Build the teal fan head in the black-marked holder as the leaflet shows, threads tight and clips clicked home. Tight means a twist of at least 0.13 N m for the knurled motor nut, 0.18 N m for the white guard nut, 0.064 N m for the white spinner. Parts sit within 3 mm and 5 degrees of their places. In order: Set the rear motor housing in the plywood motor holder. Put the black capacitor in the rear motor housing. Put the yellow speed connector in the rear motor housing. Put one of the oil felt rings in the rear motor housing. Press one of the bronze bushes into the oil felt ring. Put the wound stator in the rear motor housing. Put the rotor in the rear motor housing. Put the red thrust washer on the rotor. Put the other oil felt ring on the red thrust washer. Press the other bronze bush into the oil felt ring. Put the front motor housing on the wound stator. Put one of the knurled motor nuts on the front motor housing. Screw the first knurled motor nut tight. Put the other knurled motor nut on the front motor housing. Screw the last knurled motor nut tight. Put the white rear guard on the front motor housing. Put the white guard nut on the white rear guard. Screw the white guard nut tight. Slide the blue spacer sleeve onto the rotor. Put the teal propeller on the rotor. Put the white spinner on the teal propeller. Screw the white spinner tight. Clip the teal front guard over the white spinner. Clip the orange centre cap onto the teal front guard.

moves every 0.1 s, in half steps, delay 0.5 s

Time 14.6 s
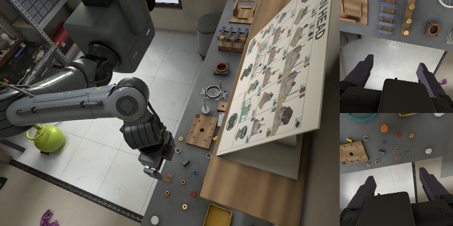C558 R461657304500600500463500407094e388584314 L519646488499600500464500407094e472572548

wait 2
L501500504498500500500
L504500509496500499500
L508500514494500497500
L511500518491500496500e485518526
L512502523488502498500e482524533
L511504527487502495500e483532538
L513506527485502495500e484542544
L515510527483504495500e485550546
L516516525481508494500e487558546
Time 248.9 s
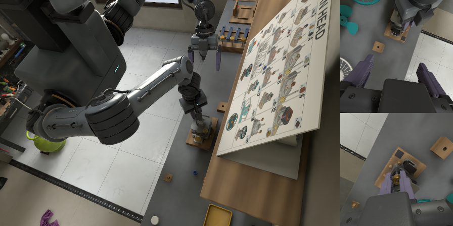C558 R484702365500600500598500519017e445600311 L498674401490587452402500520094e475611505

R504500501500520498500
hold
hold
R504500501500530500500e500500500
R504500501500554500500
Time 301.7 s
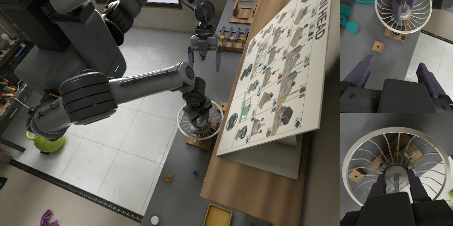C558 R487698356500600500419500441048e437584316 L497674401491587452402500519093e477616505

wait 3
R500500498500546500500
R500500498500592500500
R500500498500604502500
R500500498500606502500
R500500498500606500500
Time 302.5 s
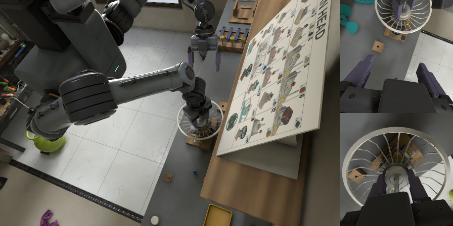C558 R487698356500600500419500441048e437584316 L497674401491587452402500519093e477616505

R500500498500606500500
R500500498500606500500
R500500500502606500500e507524485
R500500500502606500500
R500500500500606500500
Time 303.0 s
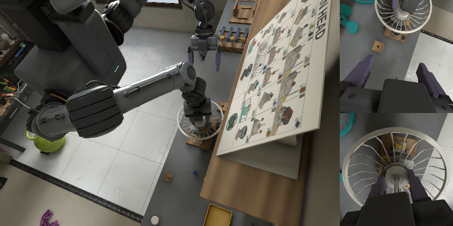C558 R488698356500600500403500523047e440591309 L497674401491587452402500519093e477616505

R500500500502606500500
R500500500502604500500
R500500500500604500500e504522489
R500500500502606500500
R500500500500606498500e499504494
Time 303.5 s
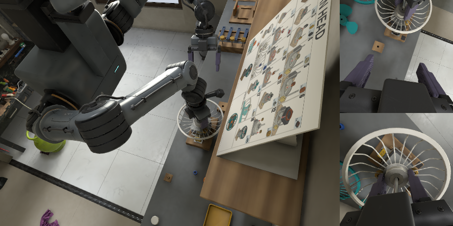C558 R488698356500600500469500595047e442598304 L497674401491587452402500519093e477616505

R500500500500606498500e499500496
R500500500502606498500e498500498
R500500498500606500500e498500498
R500500498500610500500e500498500
R500500500500604500493e500498500
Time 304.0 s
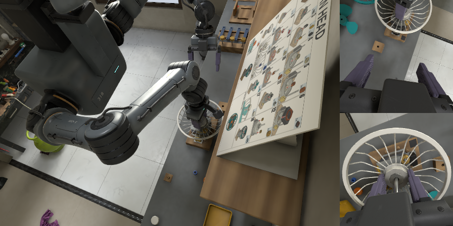C558 R488698355500600500565500576047e443604302 L497674401491587452402500519093e477616505

R500500500500566500500
R500500500500524500493
hold
R500500500500504500500
hold
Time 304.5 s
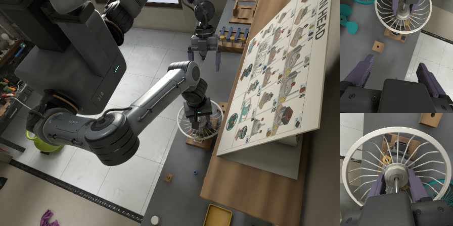C558 R488698355500600500599500486048e443603302 L497674401491587452402500519093e477616505

hold
hold
R500500500500502500515
R500500500500502500508
hold
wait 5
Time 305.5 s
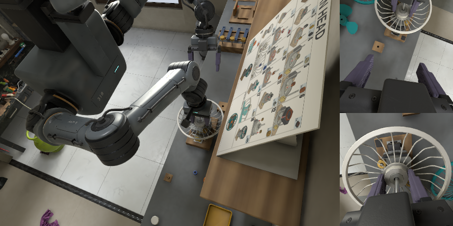C558 R488698355500600499595500468049e443604302 L497674401491587452402500519093e477616505

R502484500
R502464500e489474502
R502448500e480450509
R500440500e478446510
R500444500e480458507
R500458500
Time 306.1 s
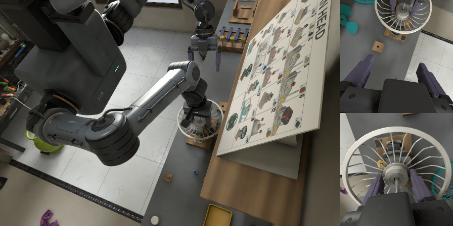C558 R487698355500600499595500467057e443603302 L497674401491587452402500519093e477616505

R500478500
hold
R500500500
hold
R499500496500500500473
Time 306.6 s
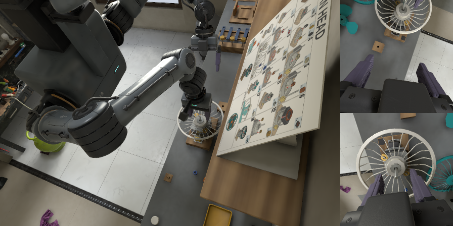C558 R488683355501600499595499467057e438592304 L497674401491587452402500519093e477616505

R492504476
R482508452500502500500
R473514428500504500500
R468520411
R469530405e455512426
R473542405e457518435
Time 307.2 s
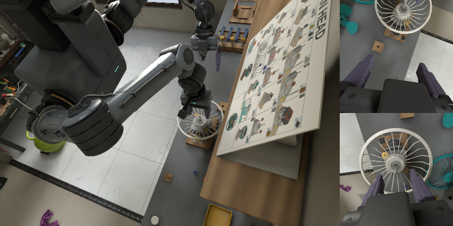C558 R487682353500600499594499467057e437592302 L497674401491587452402500519093e477616505

R481558415e469528446
R489574427500502500500e482538456
R493584440e492544466
R495586448500502500500
R497570459500504500500
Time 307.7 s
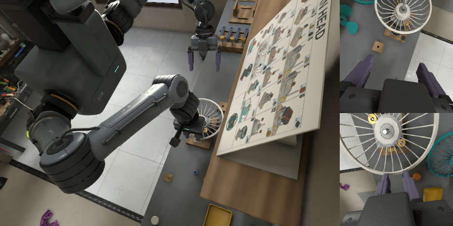C558 R479689329501600500594499466030e426595283 L497674401491587452402500519093e477616505

R497546471
R499522486
hold
hold
hold
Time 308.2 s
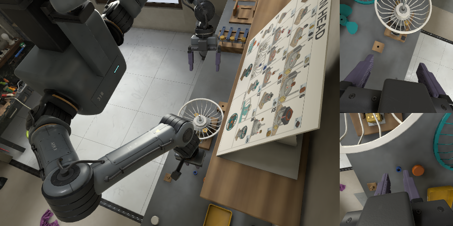C558 R477711313500600500593500464030e424607274 L497674401491587452402500519093e477616505

R500524500
R502548500
R500552500
R500542500e513518506
R500524500e507506505
Re500500500
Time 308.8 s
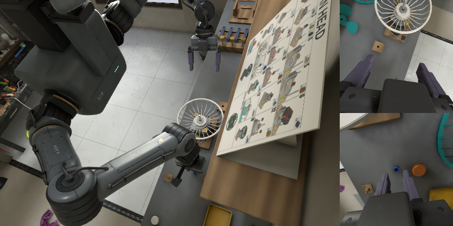C558 R477714311501600500593499463030e424610273 L497674401491587452402500519093e477616505

hold
R500498500500500500470
hold
hold
hold
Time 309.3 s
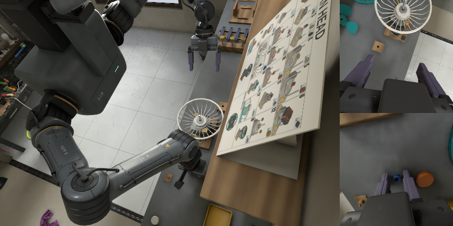C558 R477725311500600500593500463030e427615274 L497674401491587452402500519093e477616505

hold
hold
hold
hold
R502472502
R502440509
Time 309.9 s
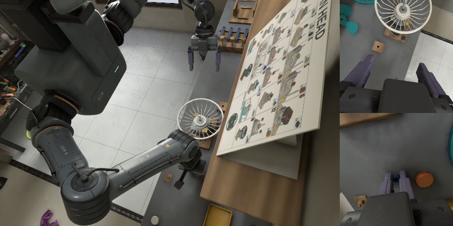C558 R477725311500600500593500463015e427615274 L497674401491587452402500519093e477616505

R507414526
R512400543
R514392556e504438533
R513392559e506436542
R514396566
R515404572
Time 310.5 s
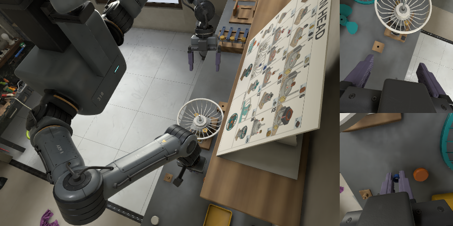C558 R478713314501600500593499463015e425609274 L497674401491587452402500519093e477616505

R518418587e517442570
R522438600e523446586
R522478602e536478580
R520514591500500500500
R514534556
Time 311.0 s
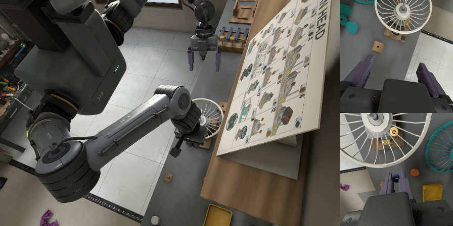C558 R482683331501600500593499463015e427593285 L497674401491587452402500519093e477616505

R507540518
R500528498
hold
R500500500
hold
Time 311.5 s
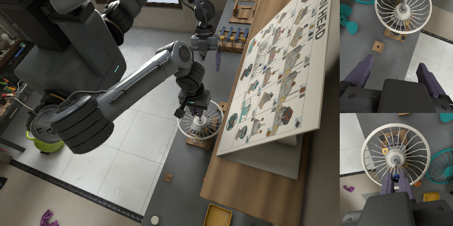C558 R487679355500600499593500463015e436588305 L497674401491587452402500519093e477616505

hold
R502502502
R503504505
hold
hold
